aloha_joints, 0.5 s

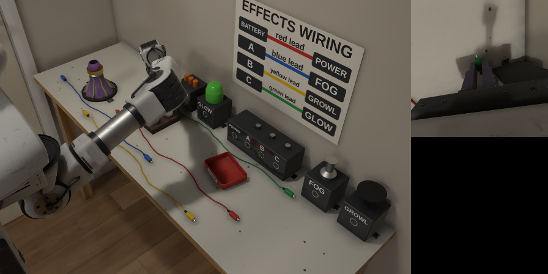R joints 7 110 -111 81 102 -60 161, 807 331 34, 26 14 -96, 97 0 26, 12. Torso joints 504. Base. Camera 130 -705 923, 48 57 -67, 76 -65 -1
[0.123, 1.925, -1.944, 1.422, 1.784, -1.053, 2.803, 0.11, 0.504, 0.000, 0.000, 0.000]

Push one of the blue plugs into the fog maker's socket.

[0.150, 1.967, -1.911, 1.492, 1.793, -1.074, 2.842, 0.00, 0.504, 0.000, 0.000, 0.000]
